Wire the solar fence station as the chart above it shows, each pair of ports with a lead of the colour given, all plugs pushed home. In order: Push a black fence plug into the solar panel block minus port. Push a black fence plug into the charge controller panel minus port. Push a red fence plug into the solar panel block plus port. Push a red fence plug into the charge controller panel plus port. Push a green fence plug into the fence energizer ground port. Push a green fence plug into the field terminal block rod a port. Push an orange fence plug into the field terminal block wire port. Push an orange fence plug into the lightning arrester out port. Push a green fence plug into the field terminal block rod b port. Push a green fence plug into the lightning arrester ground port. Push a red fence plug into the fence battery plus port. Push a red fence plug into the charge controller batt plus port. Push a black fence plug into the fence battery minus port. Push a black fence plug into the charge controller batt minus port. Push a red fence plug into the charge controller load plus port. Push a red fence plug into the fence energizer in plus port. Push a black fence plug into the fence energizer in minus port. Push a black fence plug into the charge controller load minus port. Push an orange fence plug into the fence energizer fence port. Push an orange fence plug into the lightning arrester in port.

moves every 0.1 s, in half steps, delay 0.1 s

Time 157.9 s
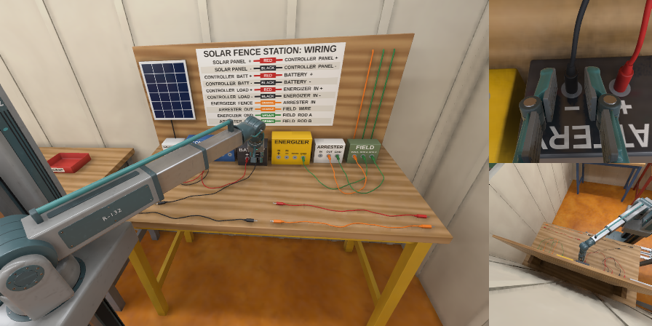C533 R507650493504593538401500512028e487598453

R498486493500494500500
R494460479500486500500
R481444463500474500500
R460442451500464500500
R439458446500456500500
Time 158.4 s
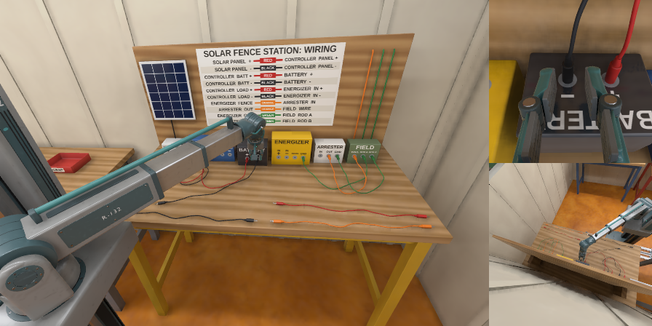C533 R506644489501593538400500503028e488594451

R420474446500452500500
R410490445500450500500
R406500444500450500500
R405504446500450500500
R403504447499450502500
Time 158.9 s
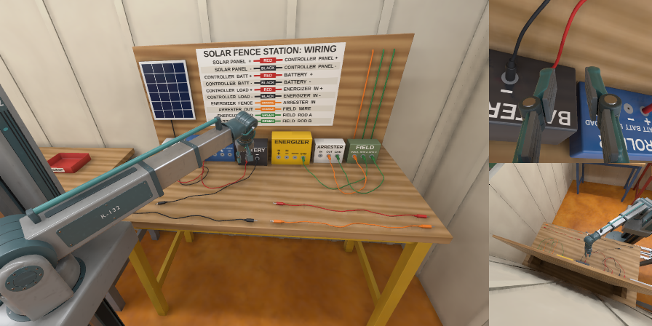C533 R489640478489593536405500470028e479590441

R402502449499448502500
R400502447499448502500
R400504447500448500500
R399504446500450500500
R400502447500450500500
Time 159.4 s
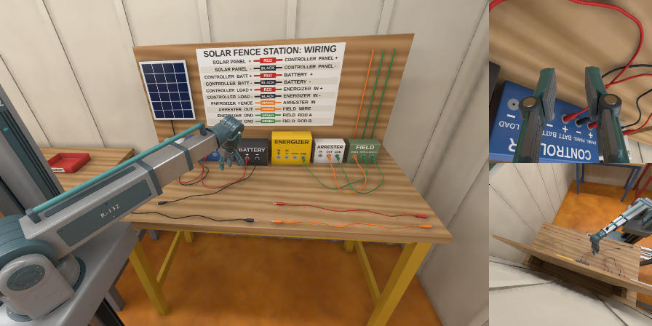C533 R469641468477593529421500438028e466590433

R403500447499450502500
R405500448499450502500
R406500447499450502500
R403500444500450500500
R400500445502450501500
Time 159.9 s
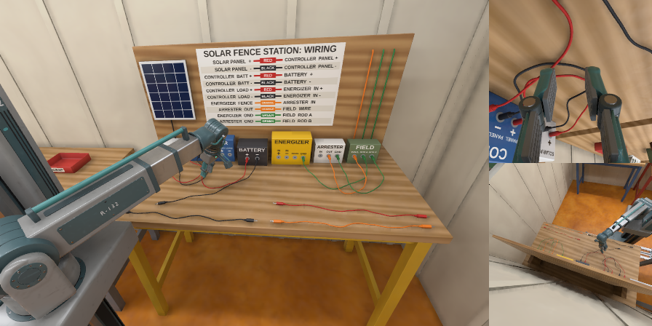C533 R449641457468593519447500415028e453591427

R397500445502450501500
R399502446499450502500
R400504447499450502500
R402504449499450502500
R402508449500450500500
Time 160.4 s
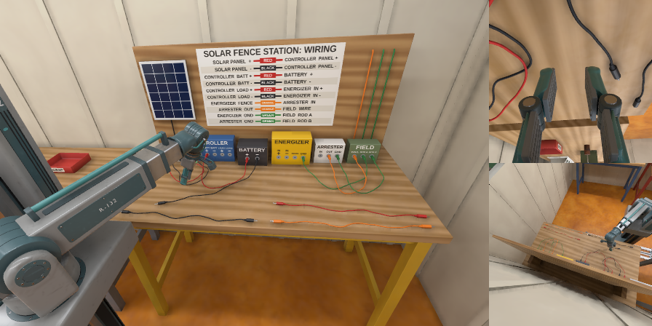C533 R429641446463593507480500402028e437591421

R405514451500450500500
R414526456500452500500
R430540462499458502500
R452542473499468502500
R474528484
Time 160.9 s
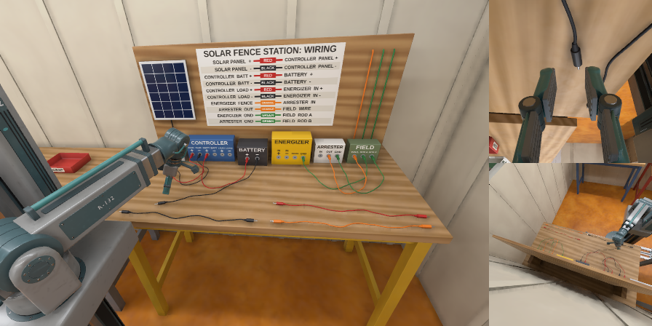C533 R411646437463593495513500401028e421594418

hold
R497504497500496500500
hold
hold
R490520499500498500500
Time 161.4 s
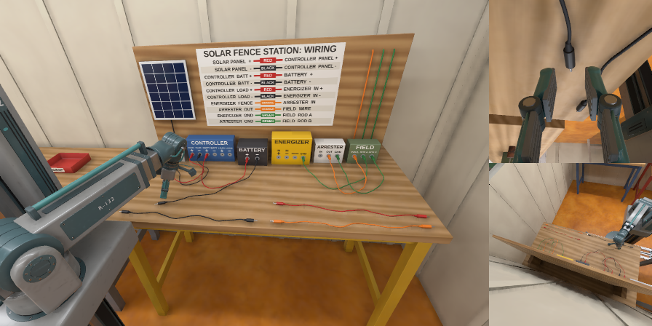C533 R409649436463593492519500402028e418597417

R481536497500496500500
R479548498
R483546499500496500500
R490538499
R494530500
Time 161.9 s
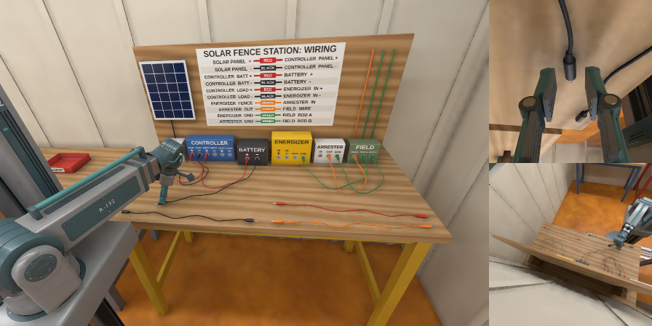C533 R406656435463593492521500402028e416602417

R497520500
hold
hold
R500500500500500500472
hold
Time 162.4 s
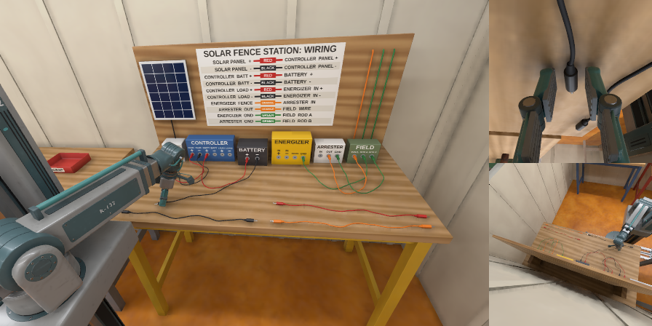C533 R405659436463593491522500402028e415606417

hold
hold
hold
hold
hold
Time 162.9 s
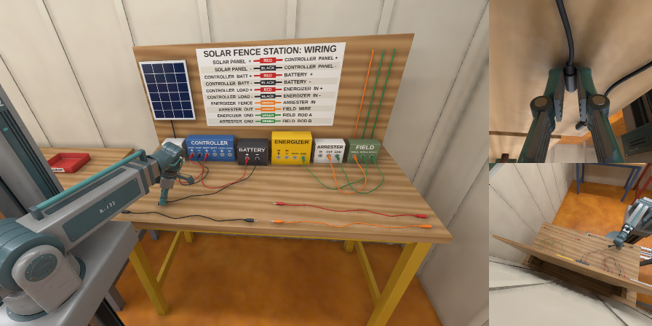C533 R405659435463593491522500402012e415606417

hold
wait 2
R505472504500510500500
R508444509500522500500
R514424517500534500500
R521424525500542500500
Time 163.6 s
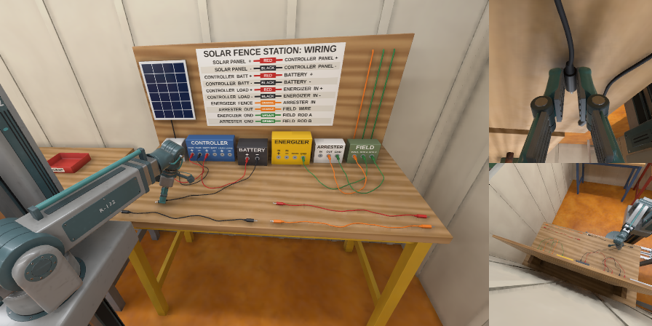C533 R406657436463593492519499402011e416603417

R530438536500546500500
R539456546500548500500
R544476556502550501500
R546488560502550501500
R548496561500550500500
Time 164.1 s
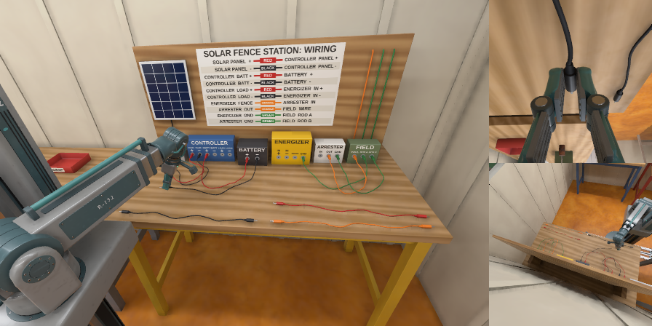C533 R412644443463593505486500401011e421593418

R549498563500550500500
R549498563500550500500
R549500563500550500500
R548500561500548500500
R546500560501548498500
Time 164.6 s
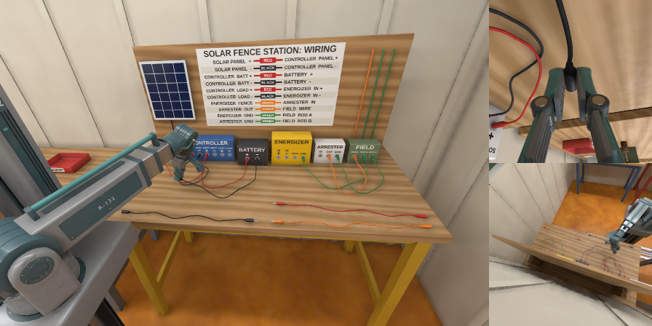C533 R422643456466593517453499412011e428593424

R548498558501550498500
R548498558501550498500
R549498560500550500500
R548498561500550500500
R549500560500550500500
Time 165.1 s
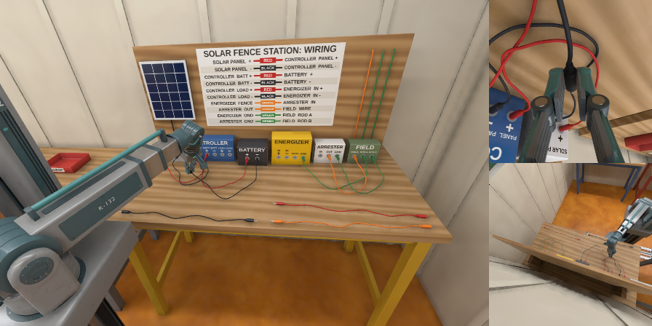C533 R432643468475593528426500433011e433592431

R550500558501548498500
R549500560501548498500
R548498561500548500500
R545498561500550500500
R544500563500550500500
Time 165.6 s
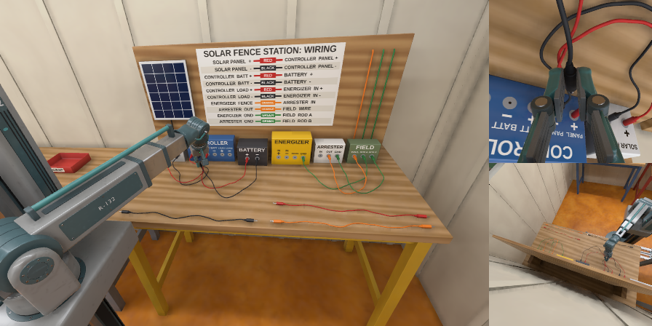C533 R442643480485593535407500462011e437592439

R541506566501550498500
R537514571501548498500
R530524573500546500500
R522530571500540500500
R513528558500532500500
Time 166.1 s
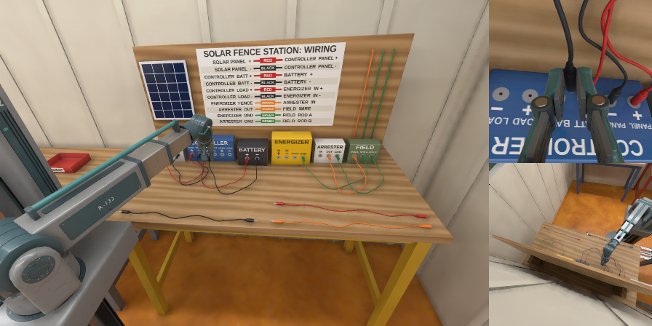C533 R450645493498593537400500496011e439594451

R507524545501522498500
R504516527501514498500
hold
hold
hold
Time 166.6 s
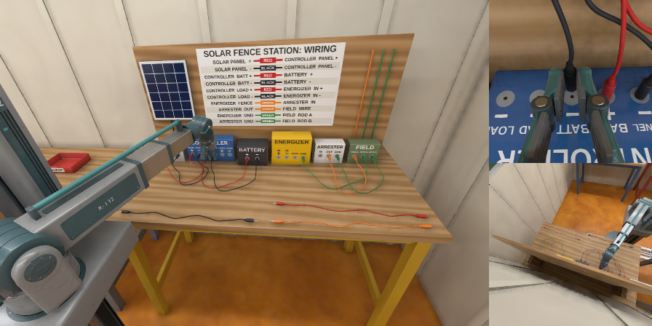C533 R452649502504593537401500512011e438598459

hold
R500500506
R501500508
R501500514
R503500515
R501500517
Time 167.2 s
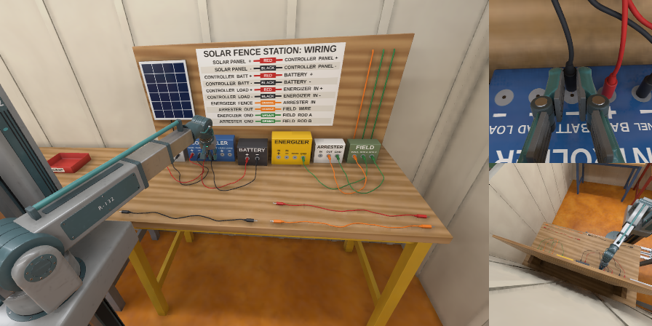C533 R452650503505593537401500512011e438598460

R501500517
hold
hold
hold
hold
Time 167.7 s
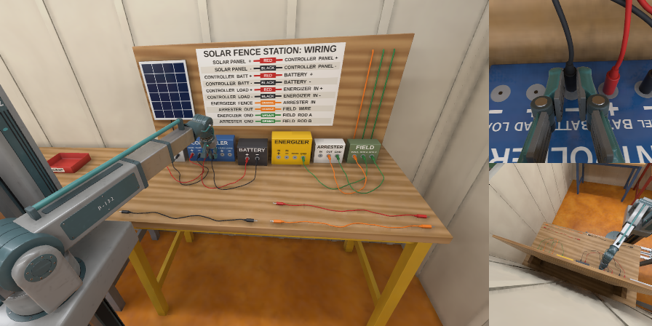C533 R452650506505593537401500512011e438598462

R501500511
R501500517
R501500524
R501500524
R501500524
R500502518
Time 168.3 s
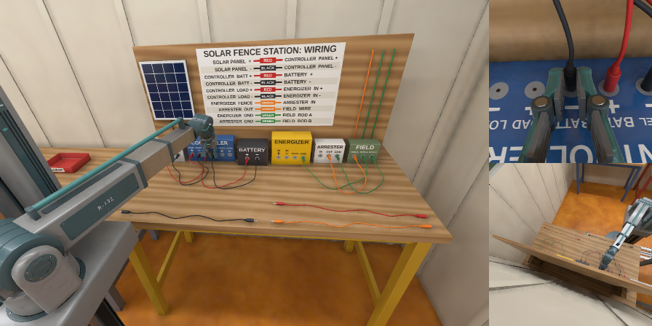C533 R452649507505593536401500512011e438598465

R499500504
R498500496
R498500493
hold
hold
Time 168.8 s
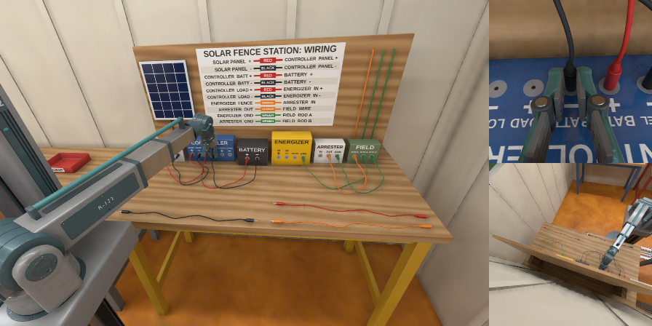C533 R452650508505593537401500512011e438598464

R497498495499500502516
hold
hold
hold
hold
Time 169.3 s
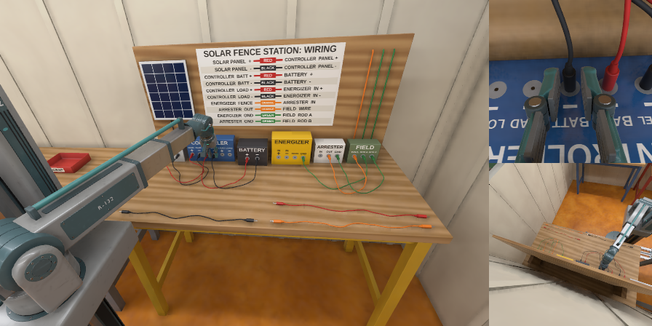C533 R452649507505593537401500512026e438598464

hold
R502486491500494500500
R504460477500488500500
R520442454500476500500
R544440430500464500500
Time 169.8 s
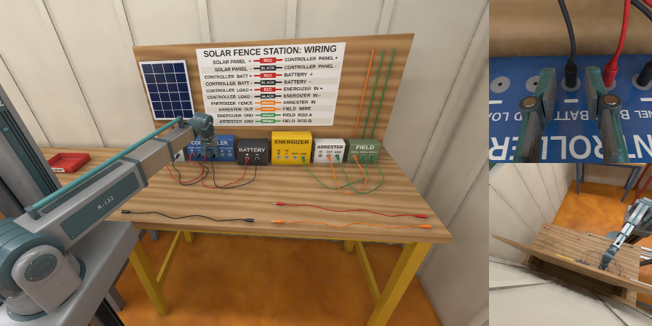C533 R452646505503593537400500509027e438596463

R572456412500456500500
R594478398500450500500
R603494393500450500500
R607500392500448500500
R609502393500448500500
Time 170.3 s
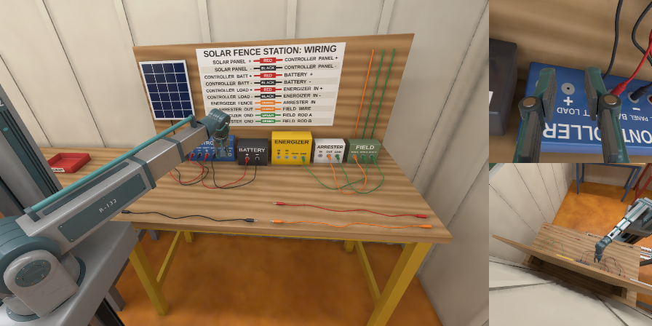C533 R466639489493593537402500481027e455589448

R610504394500448500500
R609504396500448500500
R609504396500448500500
R609504396500448500500
R610504394500448500500
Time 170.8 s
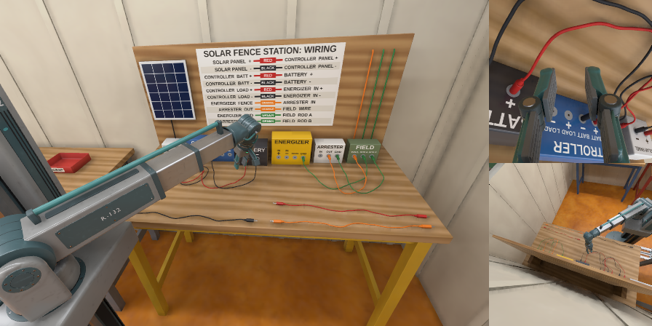C533 R490640466479592531417500444027e481589432

R609502396498448499500
R609502396498448499500
R609502399498448499500
R609504399500448500500
R608508400499448502500
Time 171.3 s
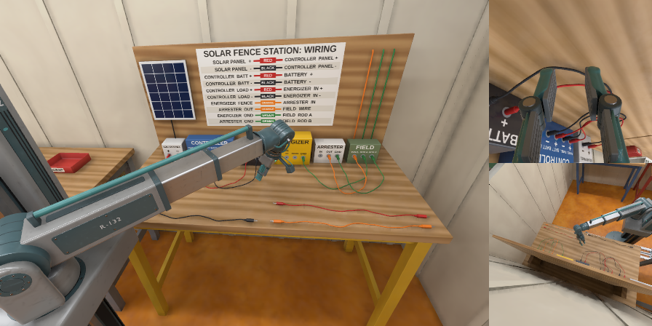C533 R512640445469593522443500418027e506590419

R607516402499448502500
R592530413498452499500
R571544432498460499500
R544544454498470499500
hold
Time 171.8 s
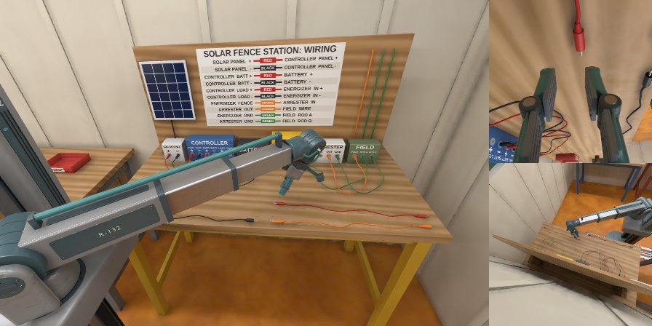C533 R530645428464593511470500405027e528593410

R509514489
hold
hold
hold
R489522504500498500500
R479540506500496500500
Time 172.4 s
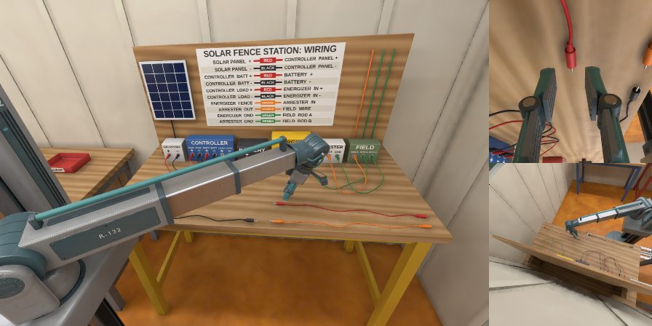C533 R533648425463593508477500403027e531596409

R476552506
R479550506500496500500
R486542504
R492532504
hold
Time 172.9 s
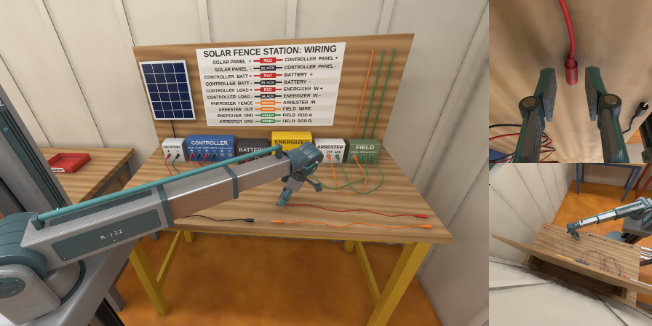C533 R529658426463593507480500402027e528604410

R497510500
hold
R500502500500500500472
R500500500
hold
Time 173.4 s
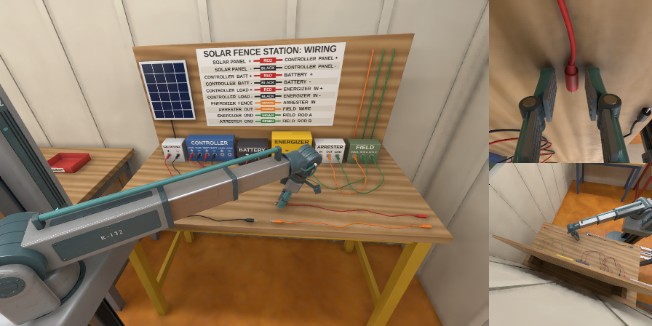C533 R529659426463593507480500402025e527606410

hold
hold
hold
hold
hold
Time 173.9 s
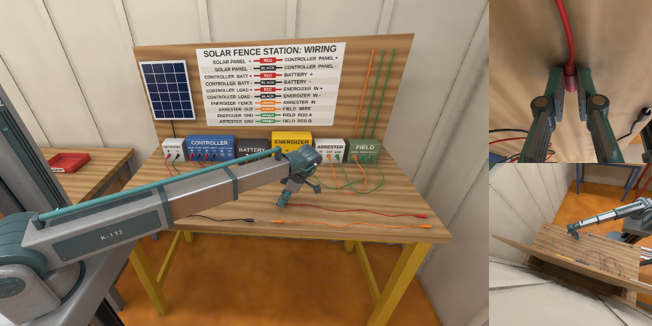C533 R528659426463593507480500402011e527606410

R496468505500508500500
R490438512500518500500
R472416526500532500500
R454416542500540500500
R431438560500546500500
R417460574502550501500
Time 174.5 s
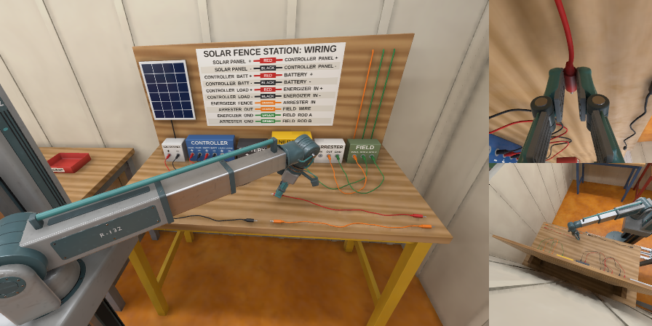C533 R526650429464593511469499405011e523597411

R408480582502550501500
R406490586502552501500
R402496588500552500500
R400498591500552500500
R400498591500550500500
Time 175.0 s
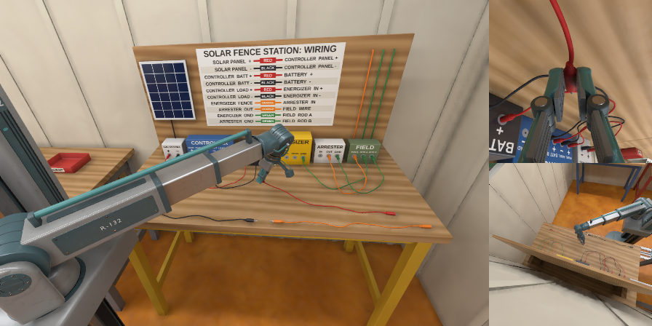C533 R507643446471593524436499423011e503592418

R400496591503550500500
R401498589503550500500
R403500591502552501500
R404500592502552501500
R404500595500552500500
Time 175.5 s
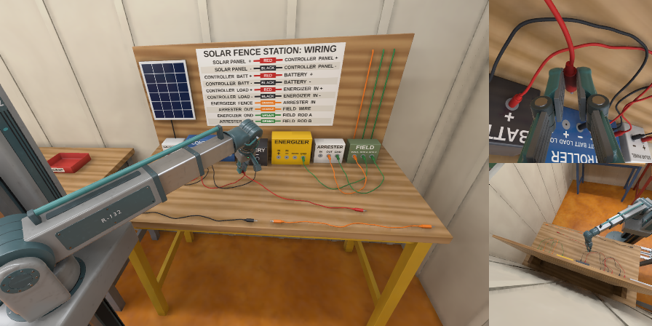C533 R487643464481593532413500450011e479592429

R403500593500550500500
R402502595500550500500
R410508597502550501500
R425516599503550500500
R448524595503544500500
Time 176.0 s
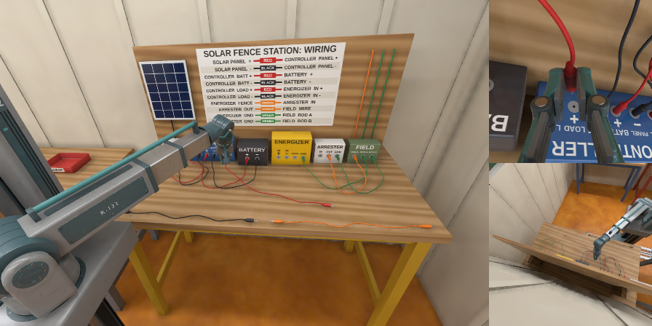C533 R468643483494593536401500484011e456592443

R470530585502538501500
R487530568500528500500
R496526549500520500500
R500516528500512500500
hold
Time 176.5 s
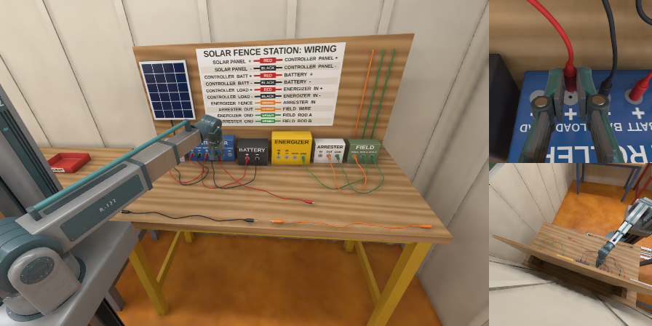C533 R461648498503593537400500508011e446597457

R500502506
hold
hold
hold
R503500505
R504498511
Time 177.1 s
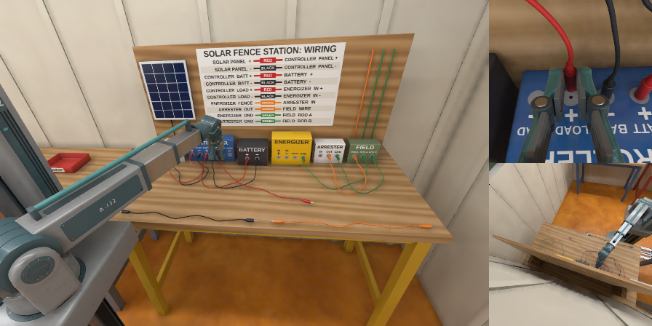C533 R461650501504593537401500512011e446598459

R506498515
R504498517
R504500517
R501500517
R502500513
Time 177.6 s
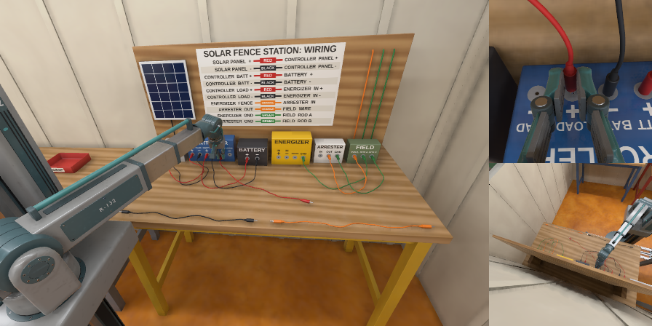C533 R462650503504593537401500512011e447598461

hold
hold
hold
hold
R501500508
R501500514
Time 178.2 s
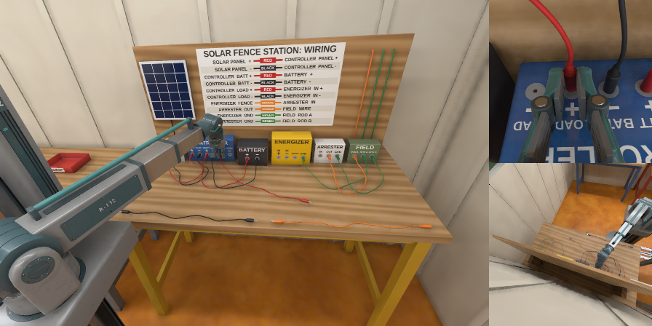C533 R462650505504593537401500512011e447598463

R500500521
R502500525
R502500525
R503500518
R500498506
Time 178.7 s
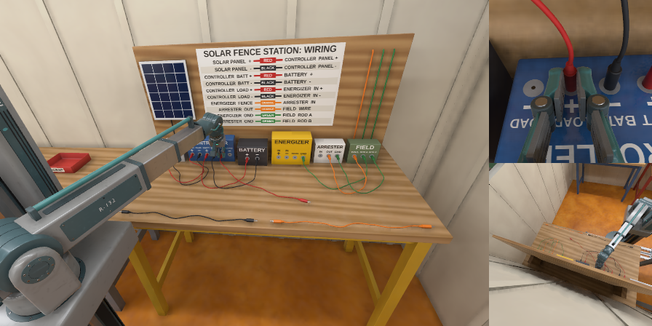C533 R462650507504593536401500512011e447597465

R500498497
hold
hold
R500498497503500500516
hold
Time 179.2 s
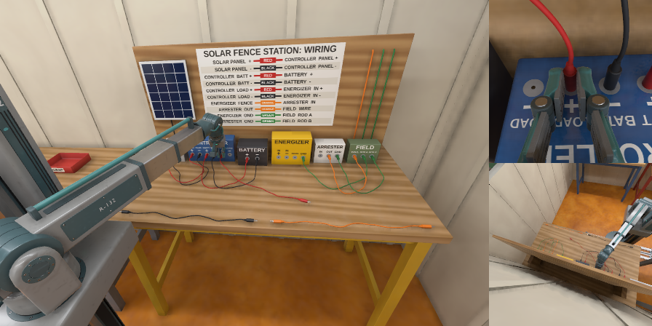C533 R462650507504593537401500512011e447598464

R500498497500500500500
hold
R500500500
hold
R500496497500502500500
R500474484500510500500
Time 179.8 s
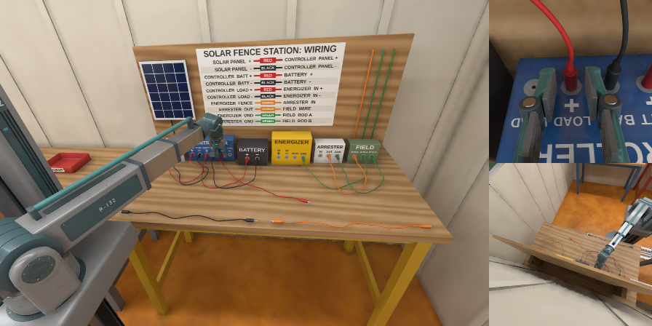C533 R462649507504593537401500512027e447597464

R505450470500520500500
R519442450500534500500
R537450437500544500500
R557466430500548500500
R569482427500550500500
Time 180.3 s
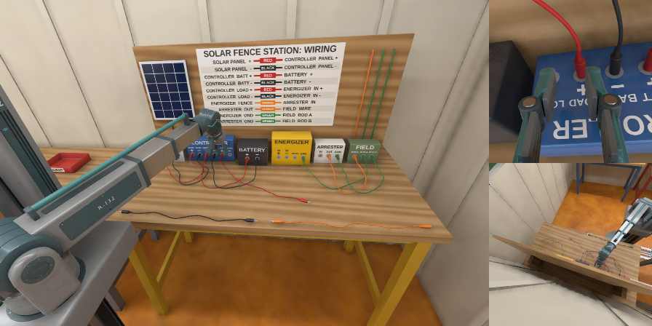C533 R465641500510593536404500528027e446591458

R579494428500552500500
R583500429500552500500
R586502429500552500500
R589502429498552499500
R588502430498552499500
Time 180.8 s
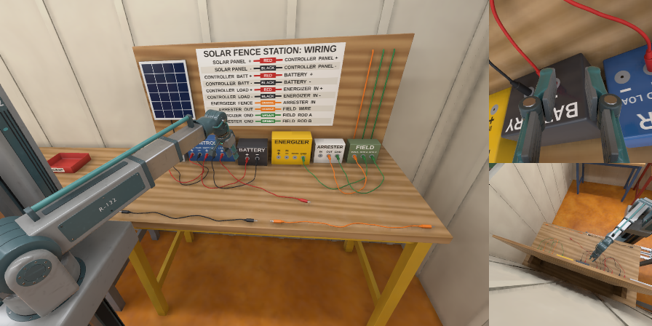C533 R478639487521593531418499557027e453589448

R588502430498552499500
R586504429500552500500
R586504429500552500500
R586504429500552500500
R586502429498552499500
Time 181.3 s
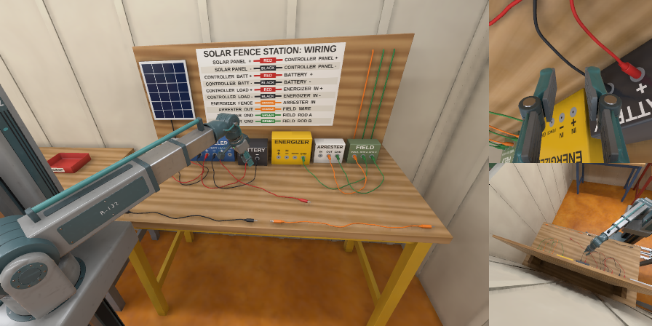C533 R498640471531593521446499584027e464589440

R588502430498552499500
R588502430498552499500
R586504429498552499500
R585504428500552500500
R585504428500552500500
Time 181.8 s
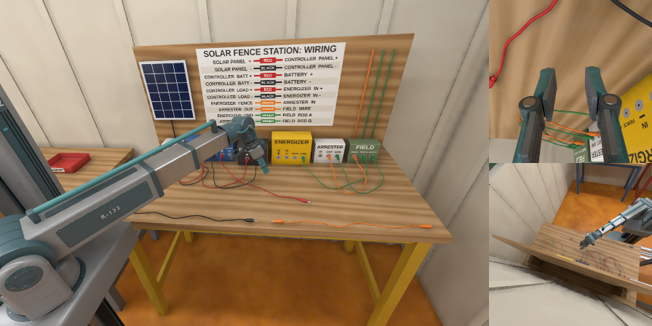C533 R515640456536593508480500598027e477590435

R588504427500552500500
R586504429498552499500
R585504430498552499500
R582510431498552499500
R578520435500550500500
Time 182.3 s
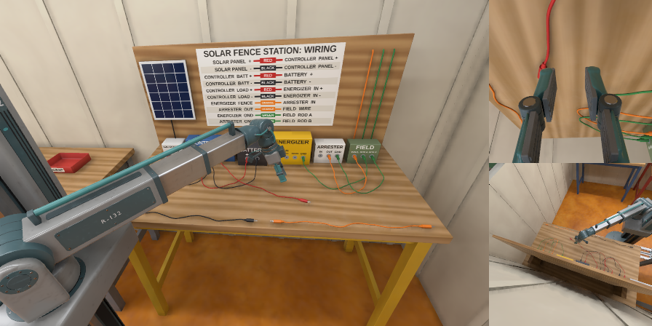C533 R533641442537593494517500599028e493590430

R568534445500546500500
R553542456500540500500
R533534473498526499500
R517520486498514499500
hold
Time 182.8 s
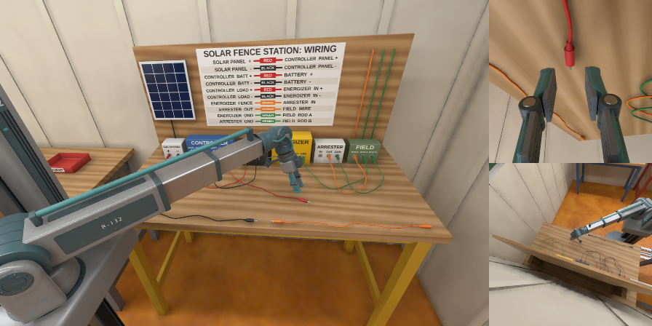C533 R545647431533593483546500589027e507596427

hold
hold
R510520495500496500500
R519538493500494500500
R522550492500494500500
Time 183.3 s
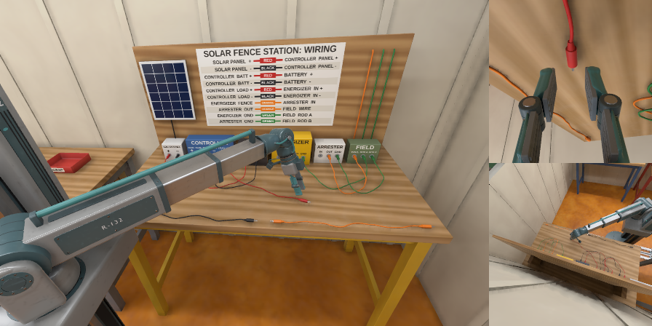C533 R547650430533593482547500588027e508597426

R518548494
R511542496500496500500
R505532497
R501522498
hold
